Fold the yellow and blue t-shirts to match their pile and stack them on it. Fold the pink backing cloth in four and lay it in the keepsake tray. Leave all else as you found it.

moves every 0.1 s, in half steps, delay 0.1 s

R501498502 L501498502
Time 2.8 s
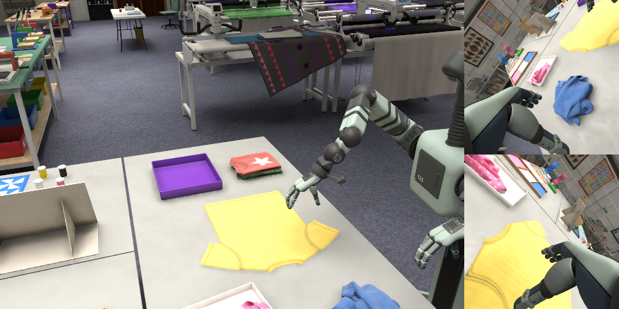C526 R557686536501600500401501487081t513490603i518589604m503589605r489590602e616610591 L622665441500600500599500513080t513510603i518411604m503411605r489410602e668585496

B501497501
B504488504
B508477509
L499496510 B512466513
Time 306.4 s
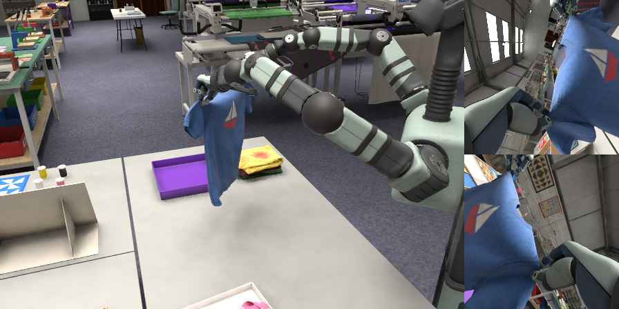C526 R509593607455587522411459480000t513532603i514544604m506538553r492536547e625563593 L475592535455586523538542417000t514468603i514454604m506463553r492464547e548573449

R460530528 L460530528
R470526522 L470528522500498500500
R478522518 L478526518502496501500
R483524514 L483526514
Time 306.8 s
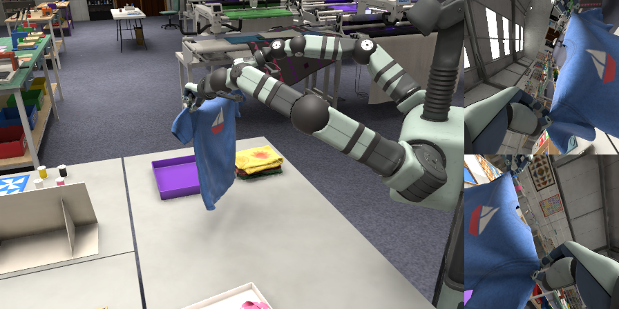C526 R500600613456587522411460481000t513532603i514544604m506538553r492536547e615570593 L465600541455587522540542419000t514468603i514454604m506463553r492464547e545577459

R484528512 L484530512502498501500
R486532512 L486532510502496499500
R489534509 L491532510
R494534506 L492532506
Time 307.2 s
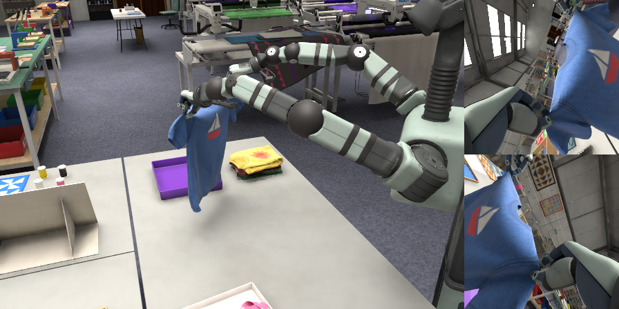C526 R496607616456587522411459480000t513532603i514544604m506538553r492536547e610576593 L462606544455587522543543420000t514468603i514454604m506463553r492464547e543581464

R497532503 L496532505502498501500
R499532502 L499532502502496501500
R502532501 L502532501502496499500
R505536497 L507536498
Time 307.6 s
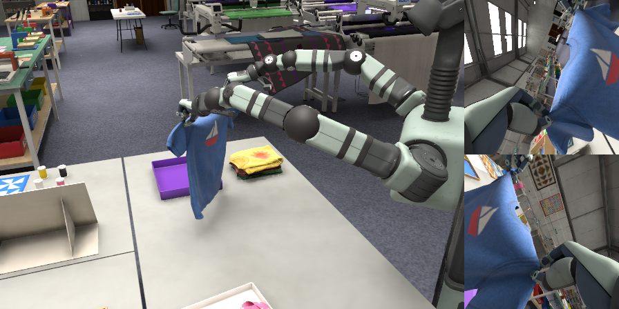C526 R495614617456587522411459481000t513532603i514544604m506538553r492536547e608579594 L460614546455586522544543422000t514468603i514454604m506463553r492464547e541585464

R510538495 L512538493
R517538491 L517538491
R522534488 L522536488e490520478
R527528487 L527528487e491518476
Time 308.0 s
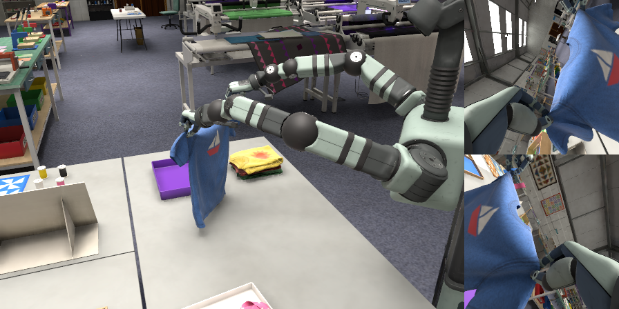C526 R497623616456587522411459480000t513532603i514544604m506538553r492536547e609581597 L462623545455587522545543422000t514468603i514454604m506463553r492464547e540588460

R529524486 L527522485
R532520485 L532518485
R537518482e524500518 L537518482
R539516483 L538516478
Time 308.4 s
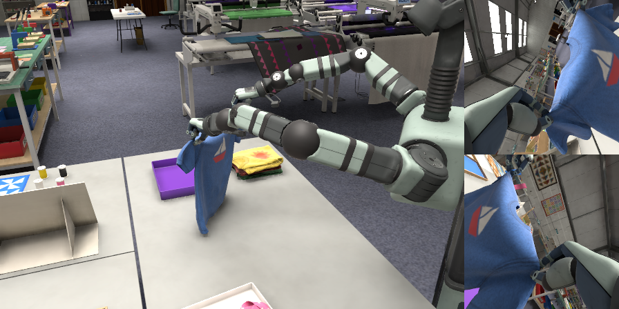C526 R503628613455587522411459481000t513532603i514544604m506538553r492536547e614579600 L468628542455587523545544422000t514468603i514454604m506463553r492464547e539589453

R539516481 L538514478
R537518480 L539516481
R534518479 L537518482
R532520483 L534520485
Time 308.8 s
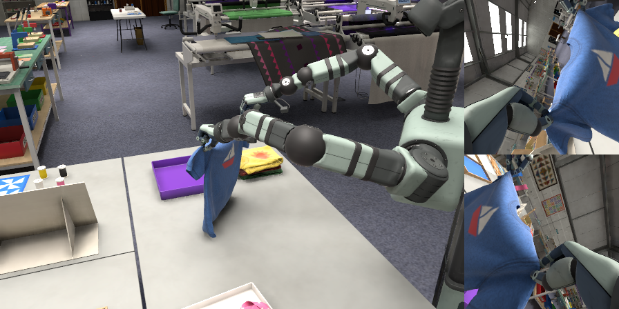C526 R511632609455587522411459481000t513532603i514544604m506538553r492536547e621578604 L477632538455587523545544422000t514468603i514454604m506463553r492464547e539590445

R532522485499500498500 L531522487499500498500
R529524486 L529524486
R529524486 L528526483
R529526486 L530528484
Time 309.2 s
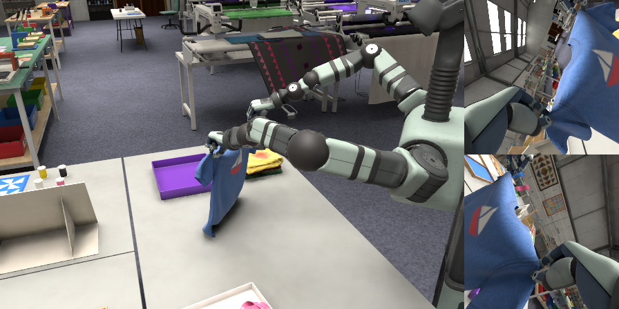C526 R517638606456587521410460481000t513532603i514544604m506538553r492536547e625577606 L483637535456587522545543422000t514468603i514454604m506463553r492464547e540590440

R529526486499500498500 L529528486499500498500
R529528486 L529528486
R531530487 L527530485
R531530488 L527528485e498518487
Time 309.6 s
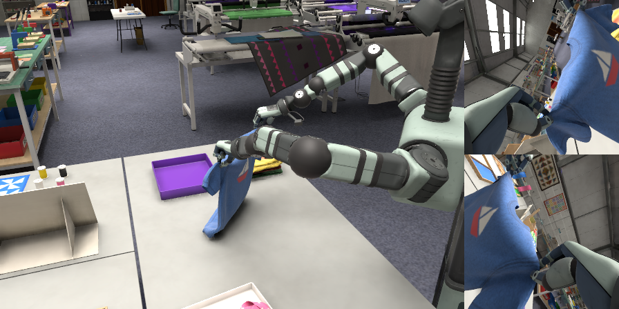C526 R523644603457588521410461481000t513532603i514544604m506538553r492536547e628578608 L489644532457588522546542422000t514468603i514454604m506463553r492464547e540592436

R529528488499500498500 L527528485498500499500e498518487
R529526486 L527528485499500498500
R529526486 L529528486
R529528486 L527528485
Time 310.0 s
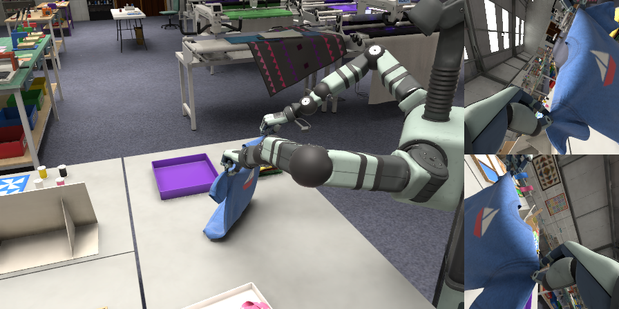C526 R529651600458589520410462481000t513532603i514544604m506538553r492536547e630579610 L494650529458588521546541421000t514468603i514454604m506463553r492464547e540595433

R528528483499500498500 L527528487499500498500
R528528483e505516510 L527528485
R529528486 L530528484
R531528487501500498500 L532528485
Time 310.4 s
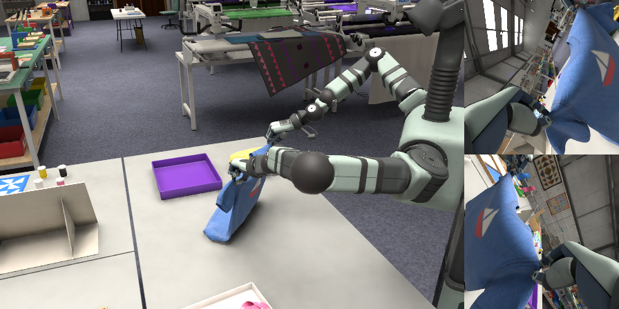C526 R535657597459589520409463482000t513532603i514544604m506538553r492536547e632582612 L500657526459589520547540421000t514468603i514454604m506463553r492464547e540598430

R531530487 L532528485499500498500
R529532486499500498500 L530530484
R529530486 L531530487
R529528486 L531530487499500498500
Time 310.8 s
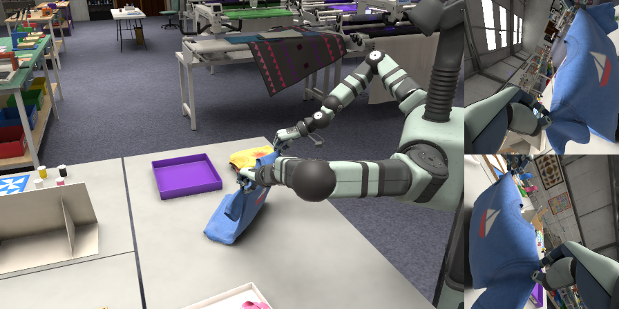C526 R541664595461590520409464482000t513532603i514544604m506538553r492536547e634585614 L507663523460590520548539421000t514468603i514454604m506463553r492464547e541601428

R530528484499500498500 L530530484
R530528484 L529530486
R530526484 L529530486
R530528484499498498500 L527530485499500498500
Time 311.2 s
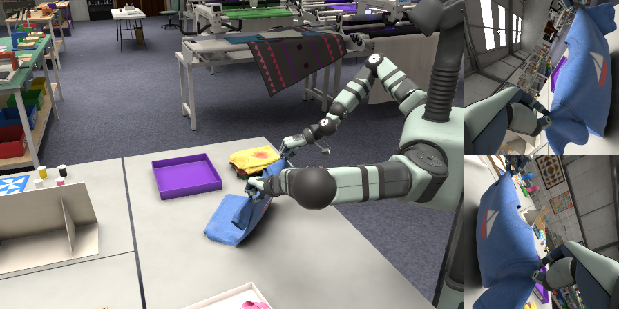C526 R548671591462590519408465482000t513532603i514544604m506538553r492536547e635588616 L513670520461590519548538421000t514468603i514455604m506463553r492464547e541604426

R527530487 L527530485e501524490
R527530487498500499500 L527530485
R527532485 L529532486
R528532483499500498500 L527532485499502498500
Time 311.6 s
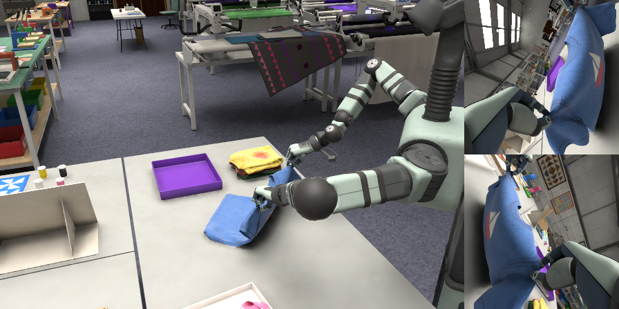C526 R553677588463591518408466482000t513532603i514544604m506538553r492536547e635593617 L519677517462591519548537421000t514468603i514455604m506463553r492464547e541610424

R527530485 L526530485
R527530485 L526530485499500498500
R529530486e505536510 L525530487
R529530488499500498500e505536506 L527530487
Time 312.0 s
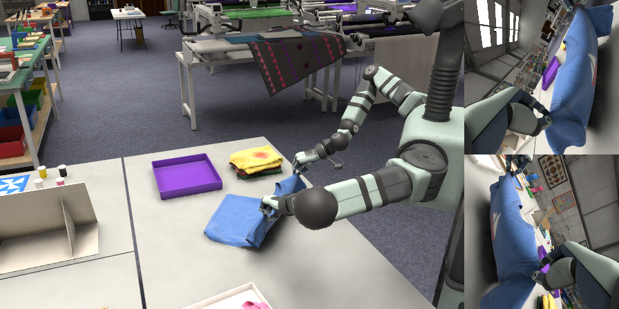C526 R559685585464592518407467482000t513532603i514544604m506538553r492536547e635599619 L524684514464592518549535420000t514468603i514455604m506463553r492464547e541614422

R527530487 L527528487
R526530485 L527528485499500498500
R527530485499500498500 L527530485
R527530487 L529530486
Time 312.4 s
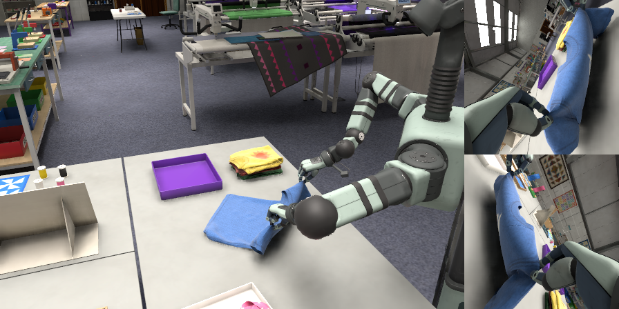C526 R565692583465592517407468482000t513532603i514544604m506538553r492536547e636607621 L530691511465592517549534420000t514468603i514455604m506463553r492464547e542620422

R527530485 L529530486
R529530486 L529530486499500498500
R529530486499500498500 L527530485
R529530486 L528528483
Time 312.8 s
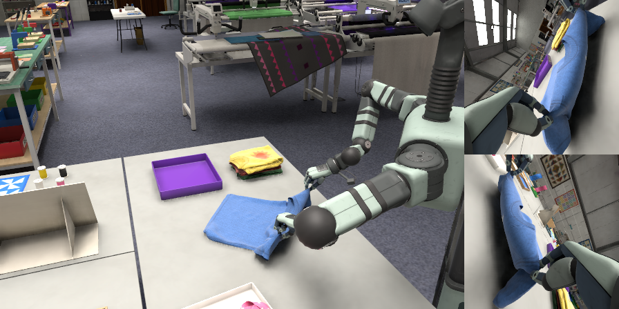C526 R571698580466593516406469483000t513532603i514544604m506538553r492536547e636614621 L536698508467593517550532419000t514468603i514455604m506463553r492464547e543627422

R527528487 L528528483
R529528488 L530530484
R529528486 L529530486e512542502
R532530485 L529530486
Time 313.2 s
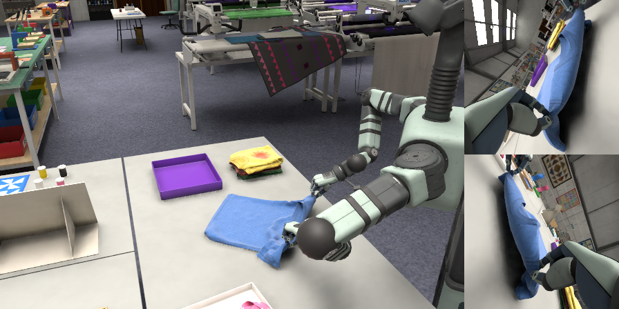C526 R577705577467593516406470483000t513532603i514544604m506538553r492536547e637622621 L542704505467593516550532419000t514468603i514455604m506463553r492464547e544634423

R532528485 L529530486
R530528484 L529530486
R530530484 L529530486
R530530484 L532530485
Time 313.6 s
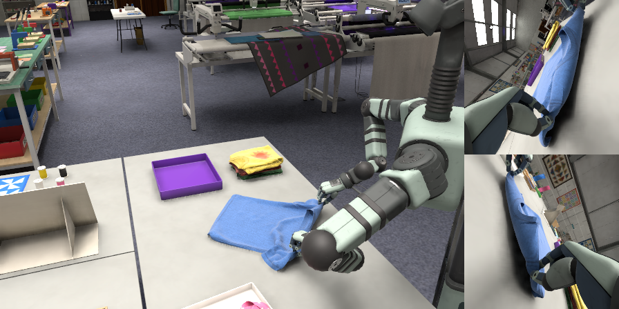C526 R583711574467593516406470483000t513532603i514544604m506538553r492536547e637632620 L548711502467593517550532420000t514468603i514455604m506463553r492464547e547643424

R527526485 L529526486
R517516491 L519516491
R507506496
hold
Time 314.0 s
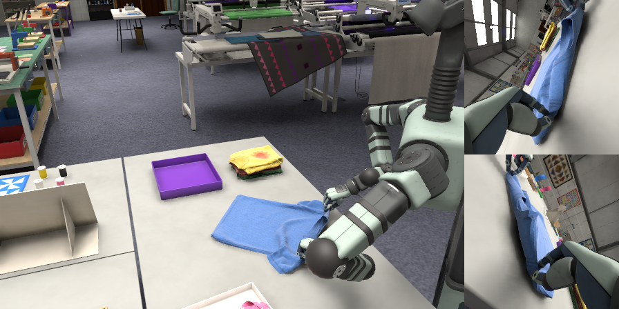C526 R588716572467593516406470483000t513532603i514544604m506538553r492536547e638639617 L553716500466593517550532420000t514468603i514455604m506463553r492464547e550649425

hold
hold
hold
hold
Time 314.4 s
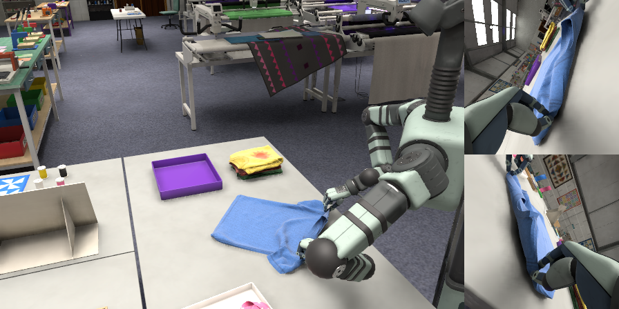C526 R587716572467593516406470483000t513532603i514544604m506538553r492536547e638640617 L553716500466593517550532420000t514468603i514455604m506463553r492464547e550650425

hold
hold
hold
hold
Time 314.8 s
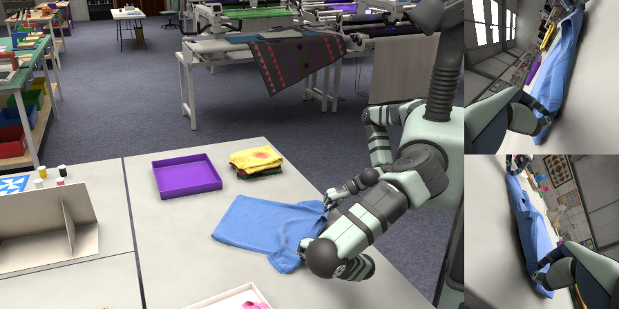C526 R587716572467593516406470483000t513532603i514544604m506538553r492536547e638640617 L553716500467593517550532420000t514468603i514455604m506463553r492464547e550650425

hold
hold
R502502499 L508502494
R503504497 L516504490
R503504497 L522506490e513516491
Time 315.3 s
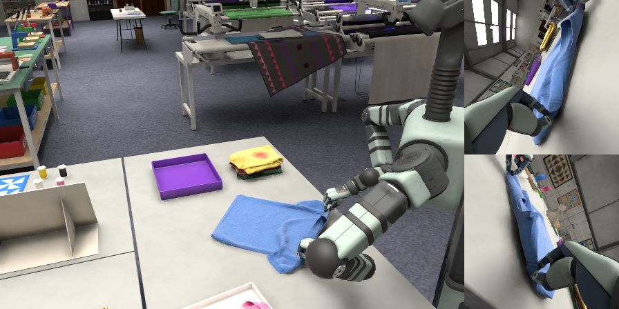C526 R588717572467593516406470483000t513532603i514544604m506538553r492536547e638640617 L553716500466593517550532420000t514468603i514455604m506463553r492464547e550650425

R503506497 L522506490e518518489
R503506497 L520506489e518516489
R502504499 L517504491e516514490
R502502501 L512504493e509508492
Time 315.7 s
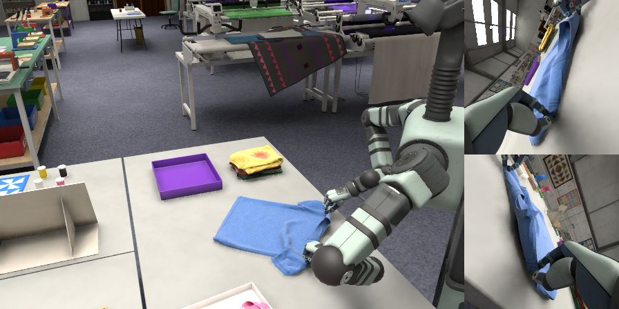C526 R588718571467593516406470483000t513532603i514544604m506538553r492536547e638641617 L557717498466593517550532420000t514468603i514455604m506463553r492464547e554654423

hold
R502500499
hold
hold
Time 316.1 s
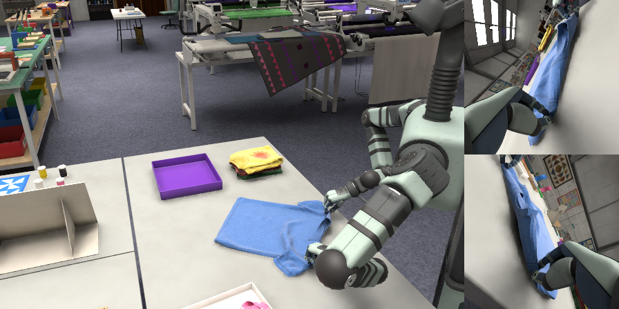C526 R588718571467593516406470483000t513532603i514544604m506538553r492536547e638641617 L559718497466593517550532420000t514468603i514455604m506463553r492464547e555655422

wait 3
Li501511496
R502498499t501507498i501493497m500500502r500499502 L503498497t500493498i501507498m500500502r500500502e507500490
R505498497t500499500i499503500m500499506r500499504 L505498497t499502500i500498500m500501503r500502505e510502486
R507498496t500496501i499506501m500499505r500498507 L507500496t499504501i499495501m499501507r500503506e510504488
